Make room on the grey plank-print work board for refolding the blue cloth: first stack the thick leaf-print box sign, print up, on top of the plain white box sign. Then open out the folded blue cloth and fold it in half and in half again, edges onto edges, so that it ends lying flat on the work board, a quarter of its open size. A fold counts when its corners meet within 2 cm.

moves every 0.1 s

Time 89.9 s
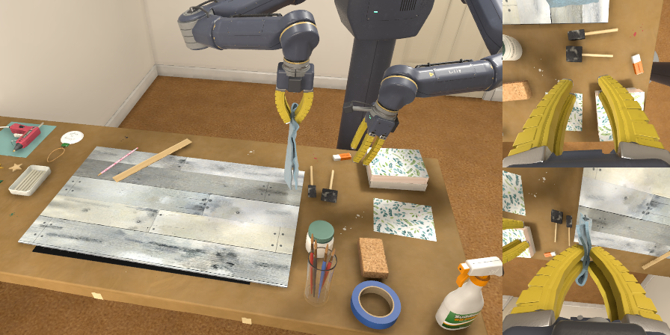C540 R527645474500600500401500511003e462602528 L578677474474597503510500599042e676615495

hold
hold
hold
hold
hold
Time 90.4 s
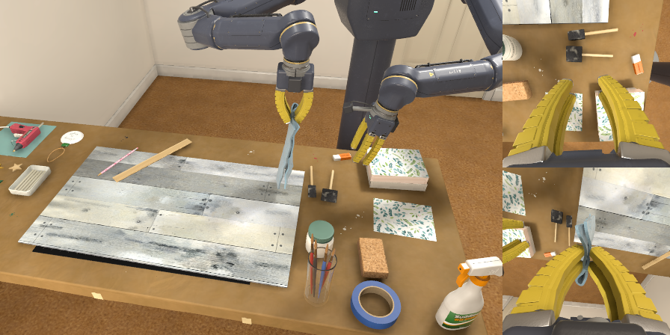C540 R527645474500600500401500511003e462602528 L578677474474597503510500599042e676615495

hold
hold
hold
hold
hold
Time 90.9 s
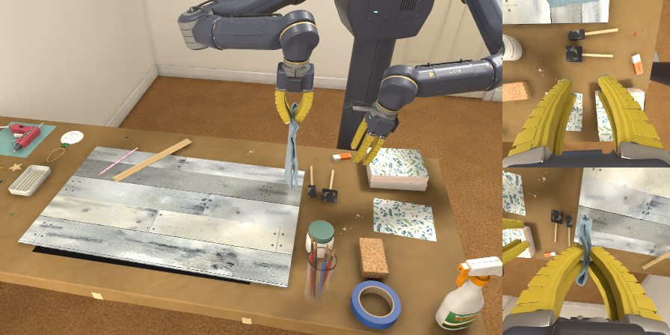C540 R527645474500600500401500511003e462602528 L578677474474597503510500599042e676615495

hold
hold
hold
hold
R497509501
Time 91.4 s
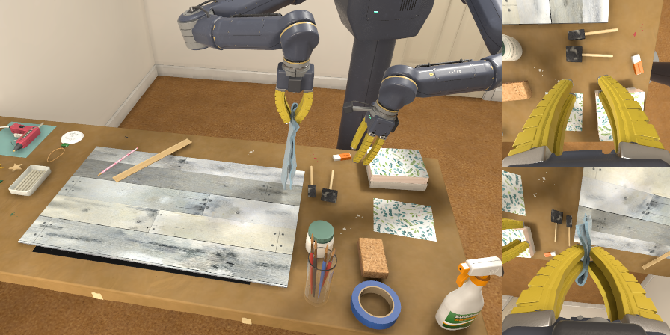C540 R527645474500600500401500511003e462602528 L578677474474597503510500599042e676615495

R494519501
R488530501500501499500
R483537502
R477539503
R473538504
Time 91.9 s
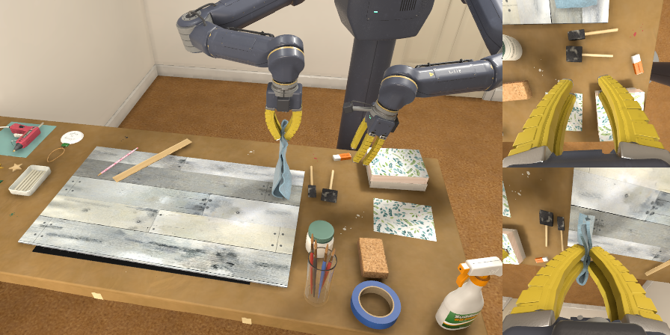C540 R519661475501600501401501512003e459608536 L578677474474597503510500599042e677615495

R470536503
R468535504
R468534504
R467534504499500501500
R467532504
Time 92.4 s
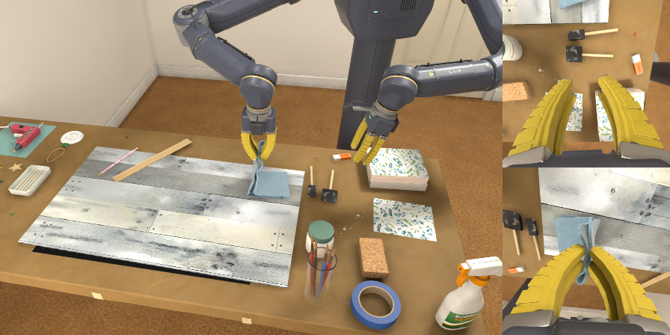C540 R502680477501600501401500512003e454608547 L578677474474597503510500599042e677615495

R467530504
R467527504
R466525505
R465523505
R466522504
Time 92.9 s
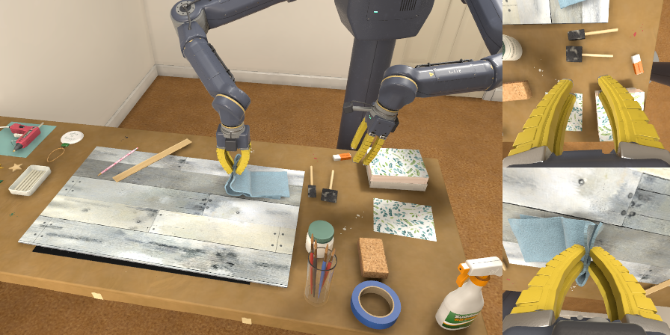C540 R484695479500600500401500512003e452606553 L578677474474597503510500599042e677615495

R466522504
R466521505
R467519504
R470515503
R476511503e500504505
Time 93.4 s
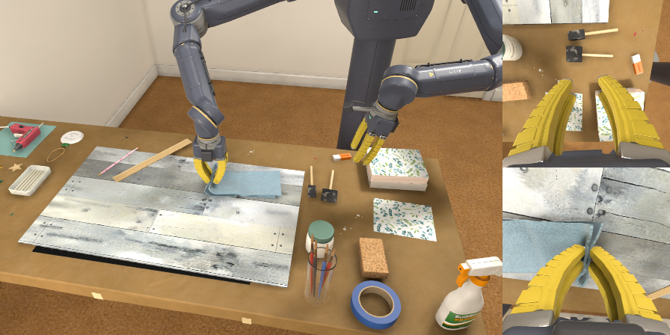C540 R466706481501600500401501512003e451606556 L578677474474597503510500599042e677615495

R483507503
R491504502
R497501500
hold
hold
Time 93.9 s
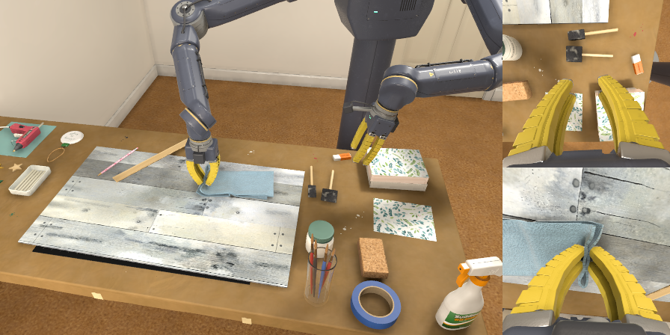C540 R461708482500600500401500512003e451607557 L578677474474597503510500599042e676615495

R505493499
R511485498
R517478498
R521474497
R524471496
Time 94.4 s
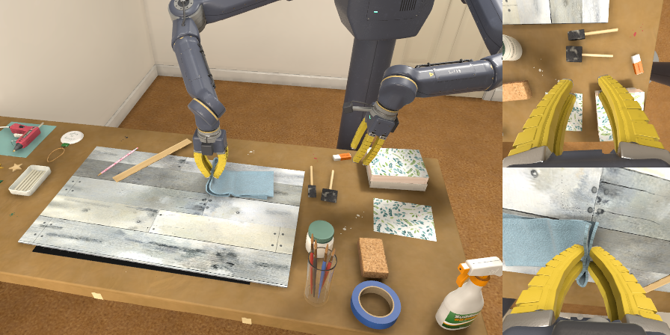C540 R469698481500600500401500512003e450603557 L578677474474597503510500599042e676615495

R527469496
R529467497
R531467497
R531468496
R530469496
